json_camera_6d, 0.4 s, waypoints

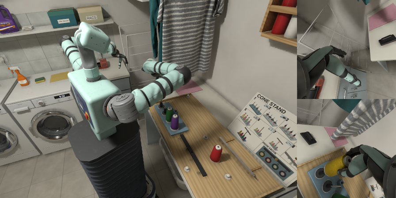R 88 -109 1147, 6 80 60, 78 -41 47, 37, tips 13 14 104, 20 65 106, 5 64 105. L -211 -286 1348, 6 80 60, -54 53 -65, 81, tips 13 10 103, 18 -89 104, 3 -90 105. Base. Camera 861, -6 -80 -60
{"right": {"position": [0.088, -0.109, 1.147], "rotation": [-0.619, -0.444, 0.648, 0.783, -0.410, 0.467], "gripper": 0.037, "thumb": [0.013, 0.014, 0.104], "index": [0.020, 0.065, 0.106], "middle": [0.005, 0.064, 0.105]}, "left": {"position": [-0.211, -0.286, 1.348], "rotation": [0.838, 0.288, -0.464, -0.543, 0.529, -0.652], "gripper": 0.081, "thumb": [0.013, 0.010, 0.103], "index": [0.018, -0.089, 0.104], "middle": [0.003, -0.090, 0.105]}, "base": [0.000, 0.000, 0.000]}

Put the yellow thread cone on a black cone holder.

{"right": {"position": [0.092, -0.057, 1.187], "rotation": [-0.619, -0.444, 0.648, 0.783, -0.411, 0.466], "gripper": 0.023, "thumb": [0.014, 0.032, 0.101], "index": [0.019, 0.055, 0.104], "middle": [0.005, 0.055, 0.103]}, "left": {"position": [-0.211, -0.286, 1.348], "rotation": [0.838, 0.288, -0.464, -0.543, 0.529, -0.652], "gripper": 0.081, "thumb": [0.013, 0.010, 0.103], "index": [0.018, -0.089, 0.104], "middle": [0.003, -0.089, 0.105]}, "base": [0.000, 0.000, 0.000]}
